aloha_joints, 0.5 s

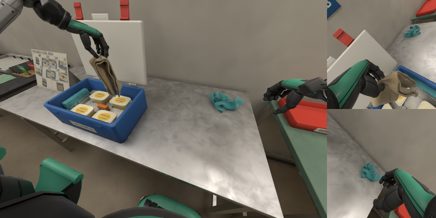R joints 57 67 -42 118 60 -65 30, 530 -236 1051, 17 4 -98, 95 26 18, 47, tips 15 16 124, 21 78 125, 4 77 125, -12 78 122, -28 80 109. L joints 100 84 -68 90 102 -79 -16, 483 449 1169, 3 -2 -100, -92 40 -4, 7, tips 9 -37 123, 21 -59 125, 4 -61 126, -13 -56 123, -28 -56 109. Torso joints 276. Base. Head 20 40. Camera 119 29 1333, 66 26 -70, 34 -94 -3
[1.742, 1.467, -1.184, 1.565, 1.783, -1.383, -0.278, 0.08, 0.009, -0.037, 0.123, 0.021, -0.059, 0.125, 0.004, -0.061, 0.126, -0.013, -0.056, 0.123, -0.028, -0.056, 0.109, 0.993, 1.169, -0.727, 2.055, 1.052, -1.142, 0.522, 0.49, 0.015, 0.016, 0.124, 0.021, 0.078, 0.125, 0.004, 0.077, 0.125, -0.012, 0.078, 0.122, -0.028, 0.080, 0.109, 0.276, 0.000, 0.000, 0.000, 0.351, 0.697]

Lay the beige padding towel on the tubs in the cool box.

[1.715, 1.433, -1.159, 1.308, 1.707, -1.371, -0.358, 0.00, 0.018, -0.060, 0.114, 0.020, -0.047, 0.120, 0.004, -0.052, 0.122, -0.012, -0.053, 0.122, -0.028, -0.056, 0.109, 0.992, 1.170, -0.727, 2.056, 1.052, -1.142, 0.523, 0.49, 0.015, 0.015, 0.125, 0.021, 0.078, 0.125, 0.004, 0.077, 0.125, -0.013, 0.078, 0.122, -0.028, 0.080, 0.109, 0.276, 0.000, 0.000, 0.000, 0.351, 0.697]
